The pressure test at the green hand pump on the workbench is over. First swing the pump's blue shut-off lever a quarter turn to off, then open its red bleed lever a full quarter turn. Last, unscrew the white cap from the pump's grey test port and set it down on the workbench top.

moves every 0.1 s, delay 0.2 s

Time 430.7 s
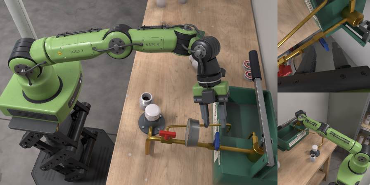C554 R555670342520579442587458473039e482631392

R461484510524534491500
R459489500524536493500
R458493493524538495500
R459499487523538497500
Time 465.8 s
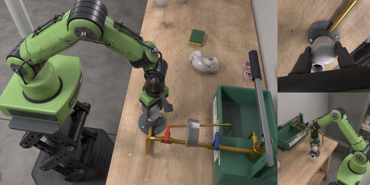C554 R511708375500600500429500430055e465603377

hold
hold
R497494501500500500515
hold
hold
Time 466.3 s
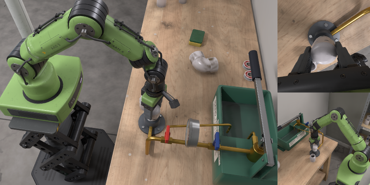C554 R511708375500600500445500416055e465602379

hold
R500500499500504500500
R500501498500523500500
R499500499500544500500
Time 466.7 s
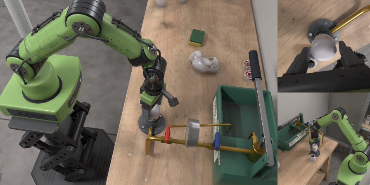C554 R510706376500600500445500416070e464602379

R498499500500554500500
R499499499500556500500
R499499499500557500500e500504489
R499500499500557500500
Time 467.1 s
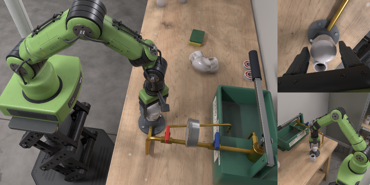C554 R510707376500600500411500455070e464602377

R499500499500557500500
R499499500500556500500
R499499500500556500500
R498499500500556500500
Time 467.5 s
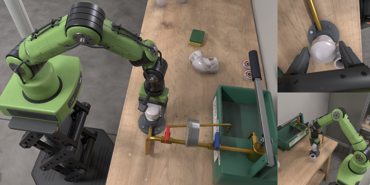C554 R511707376500600500407500536070e464604373

R498499500500557500500
R499499500500557500500e500506490
R499499500500557500500
R499499499500556500500
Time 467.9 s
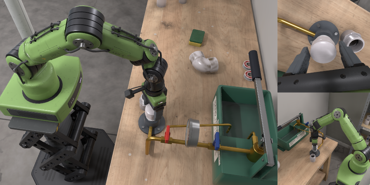C554 R510707376500600500464500593070e464604370

R499499499500556500500
R499500500500556500500
R499500500500557499500
R499499499500557499500
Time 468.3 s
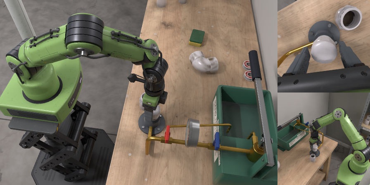C554 R510707376500600500545500589070e464607367

R499499499500556500500e502508490
R499499500500556500500
R499499500500557500500
R499499500500557500500
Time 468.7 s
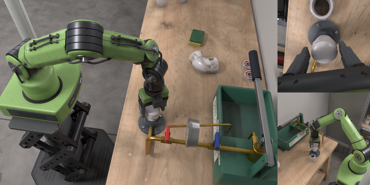C554 R510707376500600500596500527070e464609363

R499500500500557500500
R499500500500556500500
R499499499500556499500
R499499499500556499500e501510491
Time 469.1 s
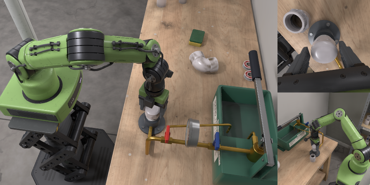C554 R511708376500600500584500446070e465612360

R498499500500556500500
R499500500500552500500
R499499500500533500500
hold
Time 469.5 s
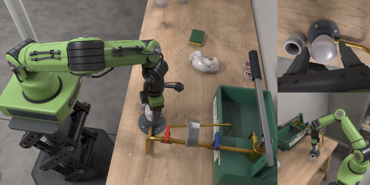C554 R510708376500600500517500401070e465615357

hold
R499499500500499500460
R499499500500500500460
R499499500500500500460
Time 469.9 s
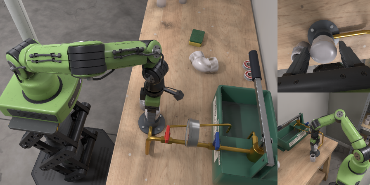C554 R510708376500600500488500401070e465616356

hold
R499499500500500500460
R499499500500500500490
R499498500500496500490
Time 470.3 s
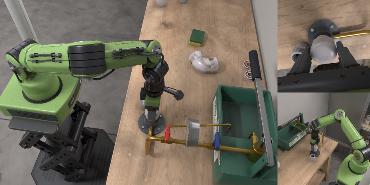C554 R510708376500600500488500401060e466616356

R499498500500477500490
R499498500500457500500
R499498500500446500500
R499498500500443500500e499494505
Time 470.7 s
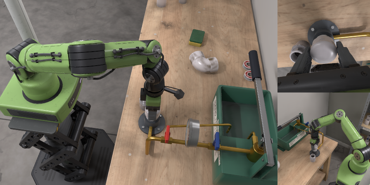C554 R510708376500600500501500400059e466616357

R499498500500442500500
R499498500500442500500
R499498501500442500500
R498498501500443500500
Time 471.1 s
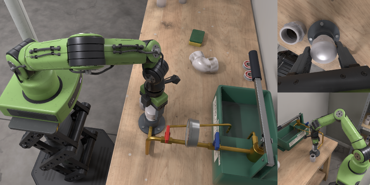C554 R511708375500600500573500431059e465613359

R498498501500443500500
R498498501500442500500
R498498501500442500500e500496505
R498498501500442500500
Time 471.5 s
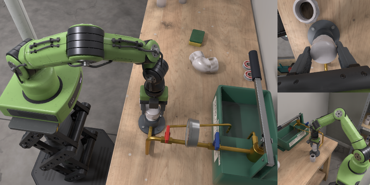C554 R511708375500600500600500507059e465609363

R497498501500442500500
R497498501500442500500
R497498501500442501500
R497498500500442501500
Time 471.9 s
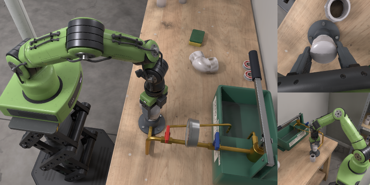C554 R511708375500600500561500579059e464607366

R497497500500442501500
R497497500500443501500
R497497500500443501500e500498506
R497496500500442500500
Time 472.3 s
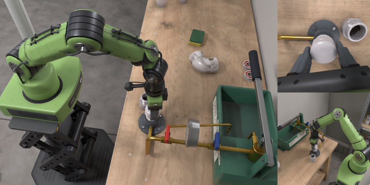C554 R511708376500600500482500598059e464605369

R497496499500442500500
R497496499500443500500
R497496499499443500500
R498495499499442500500
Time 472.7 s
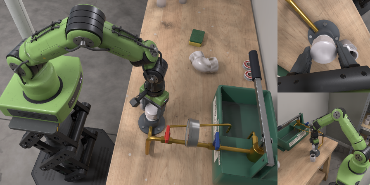C554 R511708376500600500415500553059e464604372

R498495499500442500500
R498495499500442500500e500498506
R498494499500443500500e500497505
R499496499500448500500e501498506
